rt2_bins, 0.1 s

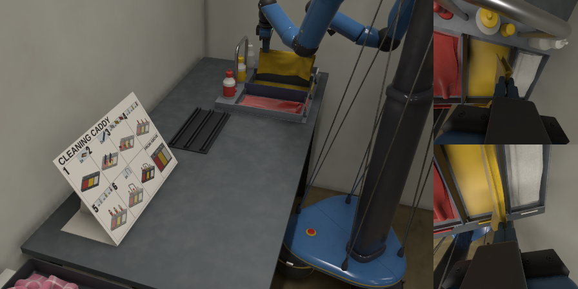R 434 -23 1012, 17 -17 -97, 68 -69 24, 5. L 575 116 1014, 17 -17 -97, 68 -69 24, 7. Base. Camera -888 1228 1708, 72 -42 -56, -50 -87 0

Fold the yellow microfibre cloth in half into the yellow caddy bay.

0 129 127 128 128 128 128 243 129 127 128 128 128 128 237 128 128 128
